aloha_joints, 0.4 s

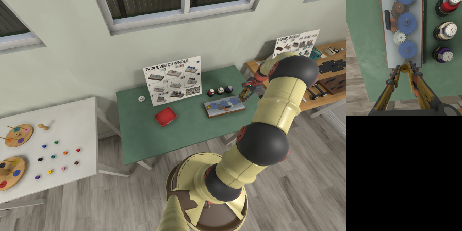R joints 37 27 36 67 0 49 45, 566 -400 86, 0 0 -100, 99 14 0, 23. Torso joints 254. Base. Camera 44 179 887, 47 -4 -88, -9 -100 0
[0.641, 0.477, 0.633, 1.172, -0.002, 0.853, 0.787, 0.18, 0.254, 0.000, 0.000, 0.000]

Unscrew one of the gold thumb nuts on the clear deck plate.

[0.640, 0.478, 0.635, 1.173, -0.003, 0.848, 0.790, 0.13, 0.254, 0.000, 0.000, 0.000]
